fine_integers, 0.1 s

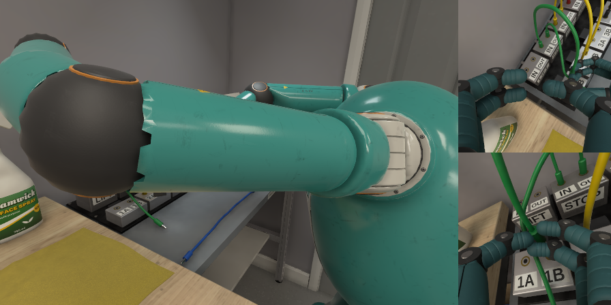R 600 196 941, 92 9 -37, -6 -92 -40, 0, tips 0 -10 130, 12 10 133, -12 -1 127. L 622 272 1095, 50 -51 -70, -85 -46 -27, 16, tips 0 17 130, 12 -16 131, -12 -16 131. Base. Camera 62 621 1262, 44 -83 -33, -88 -48 3
59964,19632,94098,-23407,4022,-15540,0,0,-952,13043,1152,1023,13267,-1152,-112,12748,62219,27188,109519,22865,-15389,11328,1625,0,1735,12951,1152,-1601,13072,-1152,-1598,13085,0,0,0

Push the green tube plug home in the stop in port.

59958,19627,93782,-23630,3975,-15436,50,0,-35,12418,1151,-283,12641,-1151,-210,12638,62222,27190,109516,22865,-15388,11327,1651,0,1780,12928,1151,-1637,13037,-1151,-1563,13055,11,6,1
